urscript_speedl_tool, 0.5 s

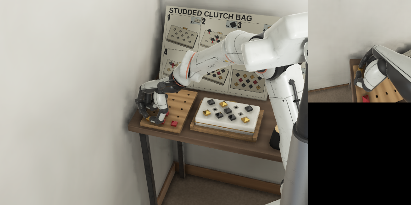R -108 1024 1104, -24 94 -25, -65 4 76, 4, tips 25 48 154, 26 83 156, 9 62 99, -14 57 88, -30 57 79. Camera 1026, -6 65 76, 100 9 0

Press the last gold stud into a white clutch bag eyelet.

speedl(in_tool([0.006, -0.003, -0.017, 0.00, 0.00, 0.00]), a=5)
rq_move(253)
set_thumb([0.000, 0.002, 0.000])
set_index([0.000, -0.002, 0.000])
set_middle([0.000, 0.002, -0.006])
set_ring([-0.002, 0.005, -0.005])
set_little([0.000, 0.001, -0.003])
